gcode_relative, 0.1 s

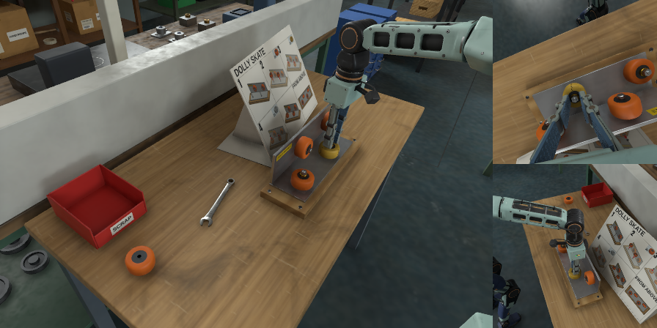R 337 -560 92, 0 0 -100, 46 89 0, 23. Camera 408 220 615, 16 -74 -65, -97 -25 5

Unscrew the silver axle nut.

G91 G1 X0.0 Y0.0 Z0.0 A0.0 B0.0 C0.0 S8.4
